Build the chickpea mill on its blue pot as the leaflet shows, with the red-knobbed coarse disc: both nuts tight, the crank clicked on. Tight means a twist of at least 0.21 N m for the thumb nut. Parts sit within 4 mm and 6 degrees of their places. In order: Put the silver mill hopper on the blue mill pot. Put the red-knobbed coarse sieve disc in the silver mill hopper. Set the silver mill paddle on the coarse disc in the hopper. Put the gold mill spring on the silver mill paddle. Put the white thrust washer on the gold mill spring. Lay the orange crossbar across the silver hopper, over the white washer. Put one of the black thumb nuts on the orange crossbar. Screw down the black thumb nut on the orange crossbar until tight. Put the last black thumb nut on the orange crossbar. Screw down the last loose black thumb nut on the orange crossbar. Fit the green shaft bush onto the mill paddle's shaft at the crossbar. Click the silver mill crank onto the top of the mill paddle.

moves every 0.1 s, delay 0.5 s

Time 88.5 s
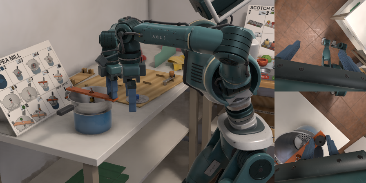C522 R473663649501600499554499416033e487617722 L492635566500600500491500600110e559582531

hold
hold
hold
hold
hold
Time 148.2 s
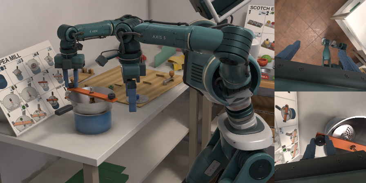C522 R431664678501600500599499487027e488616726 L493634566500600500491500600110e559582531

R500497501
R502487504
R505477510500501500500
R509480520500502500500
R513491530500502500500
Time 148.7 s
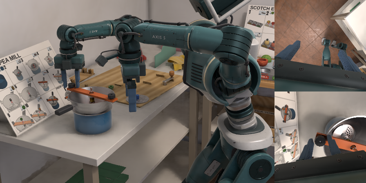C522 R431664678501600500599499487040e488616726 L492635566500600500491500600110e559582531

R516504541500503500500
R518513547500503500500
R520518550500504500500
R520518549500504500500
R520517549500503499500
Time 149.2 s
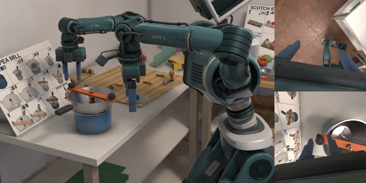C522 R433657683501600500599499486040e490613730 L493634566500600500491500600110e559582531

R519518550500503499500
R520518549500504500500
R521517547500504500500e533505528
R520516548500503499500
R520516548500503499500
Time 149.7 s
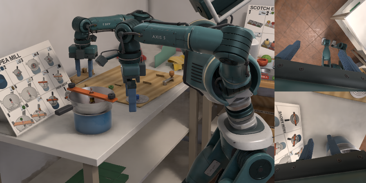C522 R442663708500600500598500479040e501617753 L492634566500600500491500600110e559582531

R520517547500503500500
R519516543500503500500
R516515538501503500500
R513515532501503500500
R510514525
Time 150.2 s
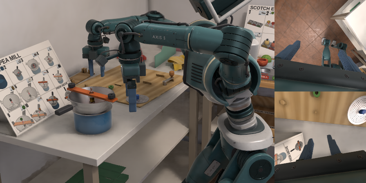C522 R452672734501600500596499473040e518621770 L493635566500600500491500600110e559583531

R508511519500501500500
R504506509500501500500
R501502502
R500500500
hold
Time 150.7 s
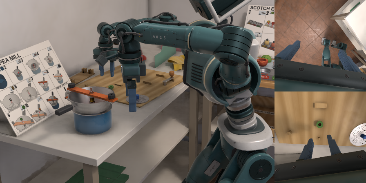C522 R461681756501600500595500468040e533626778 L492634566500600500491500600110e559583531

R500502500
R500513499
R501525499
R502528499
R501523500
R500515500
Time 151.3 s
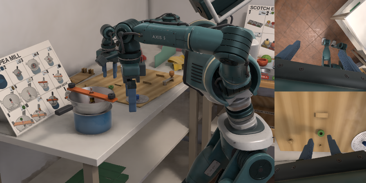C522 R463684761501600500594499467040e536627779 L492634566500600500491500600110e559583531

R500509500
hold
hold
R500500500500500500460
hold
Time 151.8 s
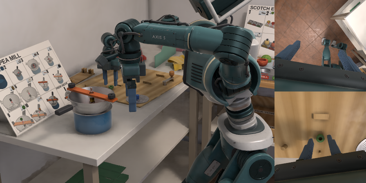C522 R464695761501600500594499467040e535628779 L492634566500600500491500600110e559583531

hold
hold
hold
hold
R500499500
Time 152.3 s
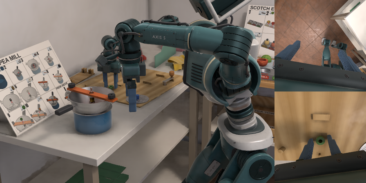C522 R464697761501600500594499467040e535629779 L492634566500600500491500600110e559583531

R500494500
R500487500
R500478500
R500473500
R501482500500500499500
hold
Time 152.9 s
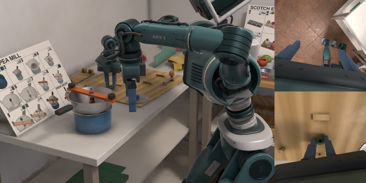C522 R464697761501600500594499467024e535629779 L492634566500600500491500600110e559583531

R500500501
hold
R500498497
R498490485500497500500
R495482471500495500500
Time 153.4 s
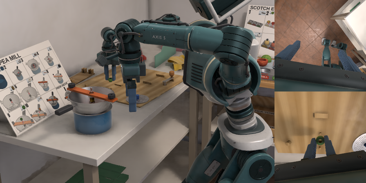C522 R464687761501600500594499467024e536627780 L493634566500600500491500600110e559583531

R493479458500493500500e483492493
R493479450500491500500e477491490
R494480447500490500500e475490488
R494481446500490500500
R493480445500490500500
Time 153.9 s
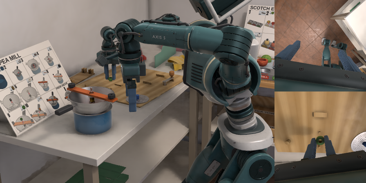C522 R464685759501600500595499468024e535627779 L492634566500600500491500600110e559583531

R492479442499489500500
R492478442499489500500
R492478441500489500500
R492479440500490500500
R491479441500490500500
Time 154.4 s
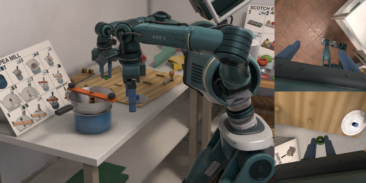C522 R461674733501600501599499484024e523623773 L492635566500600500491500600110e559583531

R490481446500490500500e472485461
R491484450499491500500
R492486455499492500500
R494487460499493501500
R495490466500494501500
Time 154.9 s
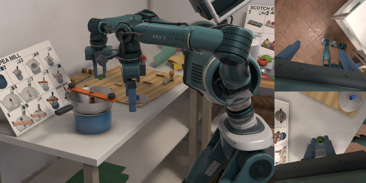C522 R457662701501600501600499504024e505617757 L492634566500600500491500600110e559583531

R496495472500495500500
R497500478500496500500
R498503483500497500500
R499503491500498500500
hold
